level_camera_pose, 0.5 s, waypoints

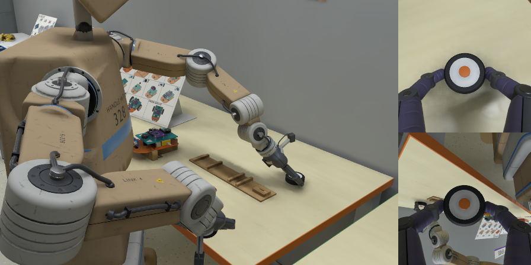R 18 507 702, 7 67 74, -99 0 10, 52, tips 0 -35 145, 0 34 146. L 309 596 1081, 64 74 21, 31 0 -95, 54, tips 0 36 146, 0 -35 146. Base. Camera 613, 0 38 92, 100 -1 0
R504627425507567574401500510052t500500500i500500500 L577649520564574521531500405054t500500500i500500500 B500500500

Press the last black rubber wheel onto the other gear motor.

R505627426508567574400501510038t500534488i500452479 L575642518563577513534488407037t500464488i500548478
